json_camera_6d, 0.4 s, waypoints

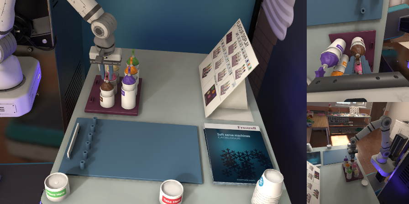R -176 -100 1352, -5 70 71, -100 -7 0, 17. Camera 853, 6 -82 -57
{"arm": {"position": [-0.176, -0.100, 1.352], "rotation": [-0.048, 0.709, -0.703, -0.998, -0.068, 0.000], "gripper": 0.017}}

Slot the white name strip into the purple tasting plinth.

{"arm": {"position": [-0.176, -0.107, 1.348], "rotation": [-0.048, 0.709, -0.704, -0.998, -0.068, 0.000], "gripper": 0.019}}
